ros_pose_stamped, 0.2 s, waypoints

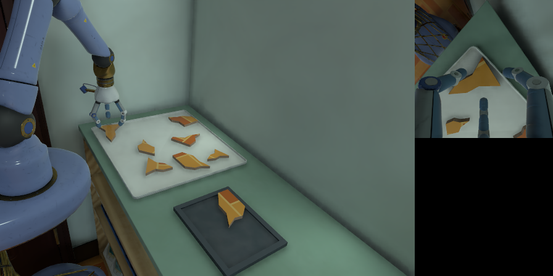R 375 295 46, 1 3 -100, 96 29 2, 75, tips 0 -44 147, 41 24 147, -40 23 147. Base. Camera 83 -787 616, 50 71 -50, 84 -54 8
pose: {position: {x: 0.3748, y: 0.2953, z: 0.0457}, orientation: {x: -0.594, y: -0.804, z: -0.015, w: 0.006}}
gripper: {position: 0.0748}
thumb: {thumb_x: 0.0000, thumb_y: -0.0435, thumb_z: 0.1468}
index: {index_x: 0.0407, index_y: 0.0239, index_z: 0.1466}
middle: {middle_x: -0.0396, middle_y: 0.0225, middle_z: 0.1467}
base: {forward: 0.0000, left: 0.0000, turn_left: 0.000}

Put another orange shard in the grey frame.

pose: {position: {x: 0.3758, y: 0.2928, z: 0.0373}, orientation: {x: -0.589, y: -0.808, z: -0.014, w: 0.007}}
gripper: {position: 0.0512}
thumb: {thumb_x: 0.0000, thumb_y: -0.0332, thumb_z: 0.1469}
index: {index_x: 0.0296, index_y: 0.0169, index_z: 0.1466}
middle: {middle_x: -0.0281, middle_y: 0.0164, middle_z: 0.1467}
base: {forward: 0.0005, left: 0.0002, turn_left: 0.000}
